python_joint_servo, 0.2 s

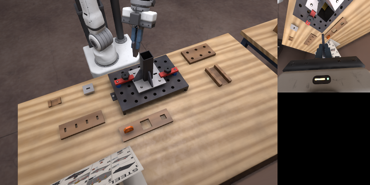R joints -26 -9 102 -25 79 75, 440 84 1101, 30 -31 -90, 72 69 0, 7. Torso joints 318. Base. Camera 909 -76 1522, -53 17 -83, 38 92 -5
arm.servo_j([-0.454, -0.151, 1.788, -0.429, 1.378, 1.313])
arm.gripper.move(0.007)
torso.move(0.318)
base.move(0.000, 0.000, 0.000)

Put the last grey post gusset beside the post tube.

arm.servo_j([-0.582, -0.075, 1.621, -0.435, 1.582, 1.543])
arm.gripper.move(0.000)
